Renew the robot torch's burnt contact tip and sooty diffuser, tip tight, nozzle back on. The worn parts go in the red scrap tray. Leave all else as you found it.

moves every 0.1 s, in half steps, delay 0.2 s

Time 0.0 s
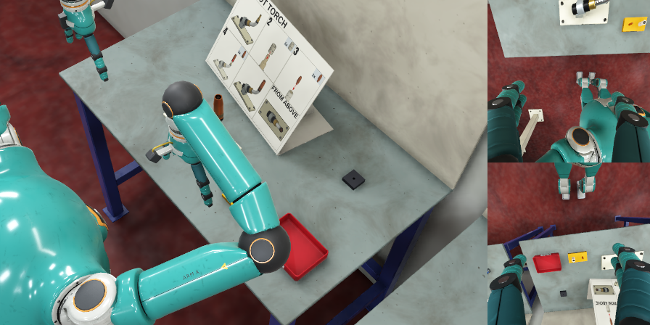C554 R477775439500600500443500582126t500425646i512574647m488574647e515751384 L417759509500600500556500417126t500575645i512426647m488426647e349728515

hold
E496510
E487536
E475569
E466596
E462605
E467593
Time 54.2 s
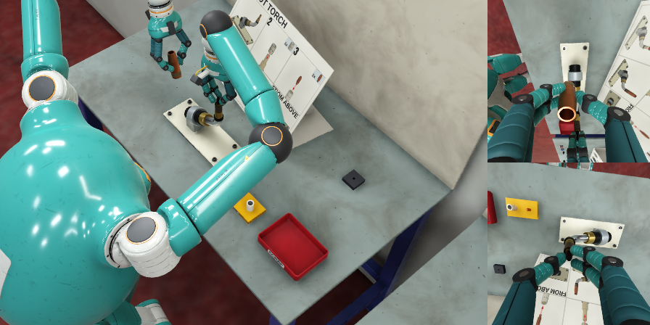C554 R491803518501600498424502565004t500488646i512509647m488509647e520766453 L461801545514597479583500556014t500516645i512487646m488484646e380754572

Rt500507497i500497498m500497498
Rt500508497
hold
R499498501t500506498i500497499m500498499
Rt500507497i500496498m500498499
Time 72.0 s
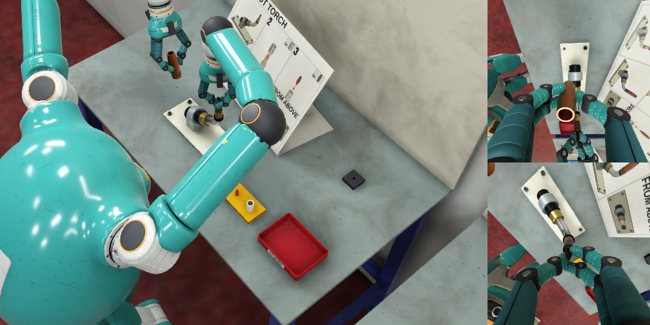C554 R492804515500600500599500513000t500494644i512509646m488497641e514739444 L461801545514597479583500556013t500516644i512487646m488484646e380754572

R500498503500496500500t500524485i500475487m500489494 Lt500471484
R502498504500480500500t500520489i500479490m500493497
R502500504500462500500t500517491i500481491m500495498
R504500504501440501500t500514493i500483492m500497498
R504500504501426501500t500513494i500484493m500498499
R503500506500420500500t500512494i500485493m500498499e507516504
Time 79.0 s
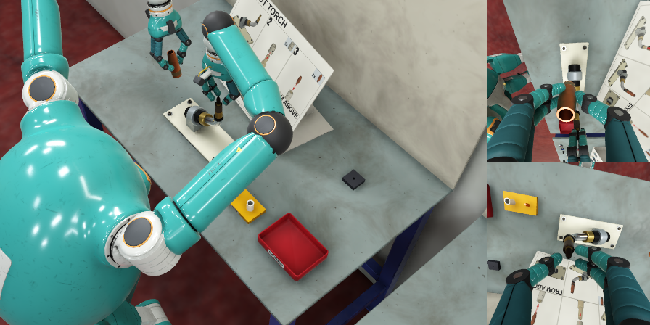C554 R492804518500600500430501572018t500482645i512517646m488517646e519753449 L461801545514597479583500556013t500516644i512487646m488484646e380754572

R500500497500580500500
R500500494500580500500e497484494
R500498494500578500500
R500498494500578500500
R500500497500580500500
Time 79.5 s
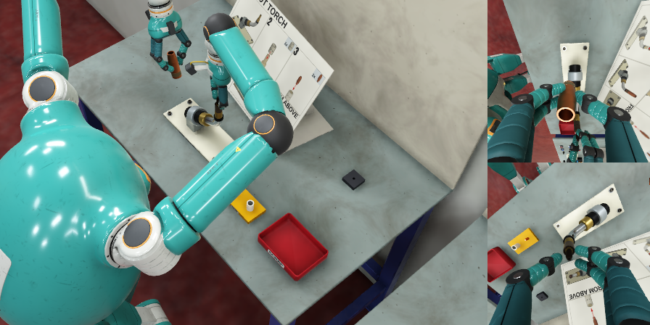C554 R492804517500600500497500600018t500482645i512517646m488517646e519750447 L461801545514597479583500556013t500516644i512487646m488484646e380754572

R498500496500580500500e493480493
R498500496500580500500
R497500497500578500500
R497498497500578500500
R497500497500580500500e493478496
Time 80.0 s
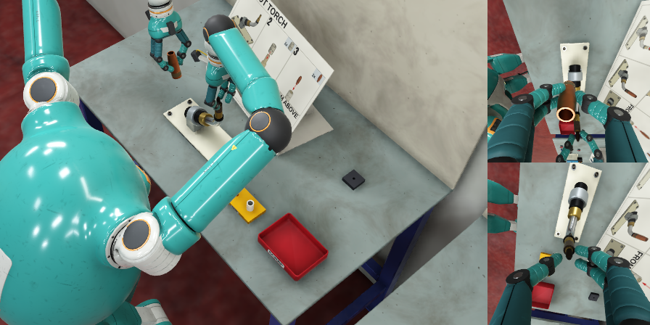C554 R492804516500600500565500576018t500482645i512517646m488517646e518746446 L461801545514597479583500556013t500516644i512487646m488484646e380755572

R497500497500580500500
R496500499500580500500
R496506499500580500500e489484498
R496498502501580499500
R494498500500578500500
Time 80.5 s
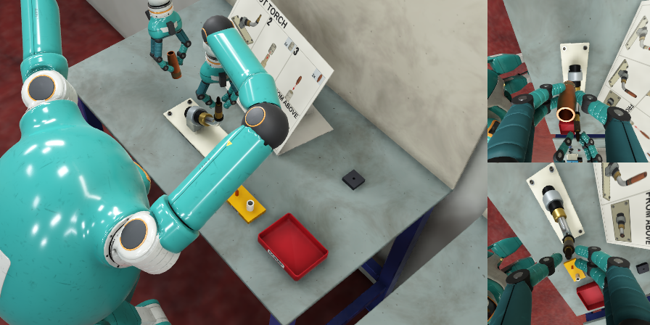C554 R492804516500600500599500513018t500482645i512517646m488517646e515741445 L461801545514597479583500556013t500516644i512487646m488484646e380754572

R496498502500578500500
R497500503500576500500e483478501
R499500501500564500500
R497498500500546500500
R499502499500524500500
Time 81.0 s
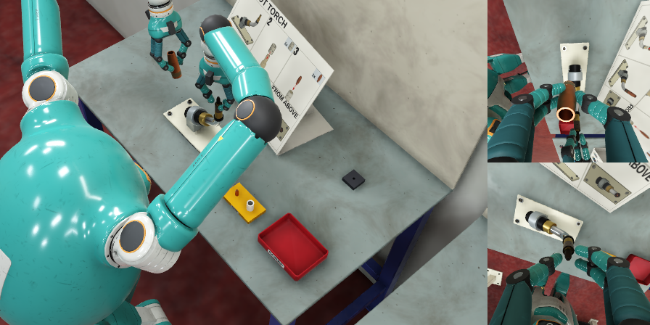C554 R491804516500600500585500447018t500482645i512517646m488517646e511736445 L461801546514597479583500556013t500516644i512487646m488484646e380754572

hold
hold
R500498500500500500500
Rt500503500i500497500m500497500
R499500501t500503499i500498499m500498499
R499500501t500502500i500498500m500498500
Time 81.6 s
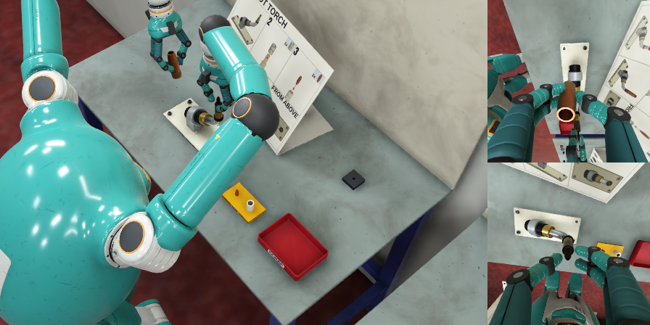C554 R491804515500600500578500438018t500482645i512517646m488516646e511735445 L461801545514597479583500556013t500516644i512487646m488484646e380754572

Rt500503499i500498499m500498499
Rt500507498i500495499m500494499
Rt500501500i500500501m500499500
Rt500503499i500498499m500497499
Rt500501502i500498501m500498501
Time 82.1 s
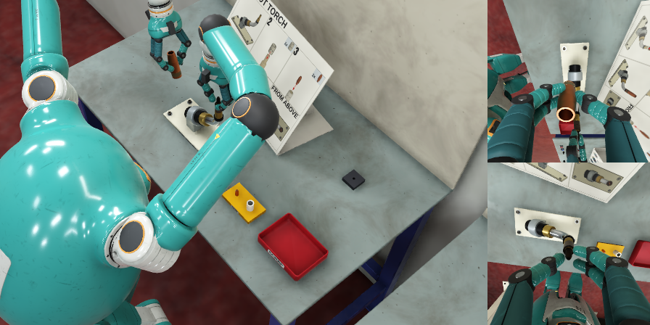C554 R490804516500600500579500438007t500488644i512513645m488512646e511735445 L461801545514597479583500556013t500516644i512487646m488484646e380754572

Ri500497501
Rt500502501m500498501
Rt500497500i500496500m500496500
Ri500499500m500495500
hold
Rt500506498i500496498m500499499
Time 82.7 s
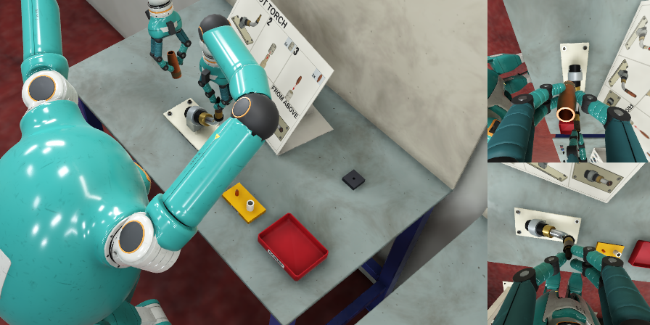C554 R490804516500600500579500438004t500488645i512511647m488508646e511735445 L461801545514597479583500556013t500516644i512487646m488484646e380754572

Rt500512496i500493497m500496497
Rt500515494i500490495m500494496
Rt500508497i500493497m500497498
Rt500506498i500492497
hold
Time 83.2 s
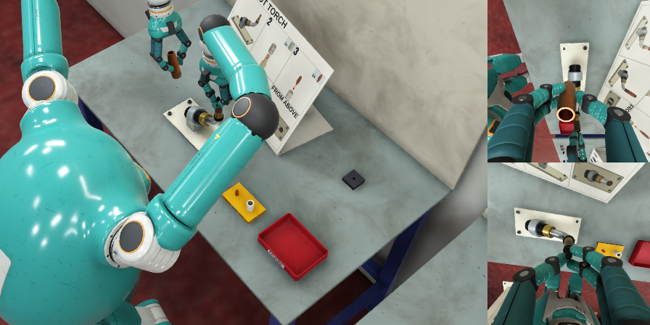C554 R490804516500600500579500438000t500491644i512510646m488502644e511735445 L461801546514597479583500556013t500516644i512487646m488484646e380754572

Rt500507497
Ri500491497m500499500
R503500500500492500500t500508497
R503500500500476500500
R503500500500456500500i500490496m500498499 Lt500471485m500530483
R504500498500436500500t500510496m500497499
